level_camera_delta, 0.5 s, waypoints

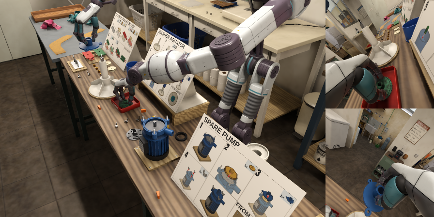R -381 522 1307, -6 100 -4, -80 -7 -59, 23, tips 21 37 153, 34 80 155, 8 80 154. L -224 844 1244, -5 100 3, 83 6 -56, 34, tips 22 -28 154, 34 -82 155, 9 -83 154. Base. Camera 879, -1 59 81, 100 2 0

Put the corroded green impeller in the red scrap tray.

R500498500500500500485t503527491i497483494m500488495 L500412499500496500495t500496500m500500500 B500500500
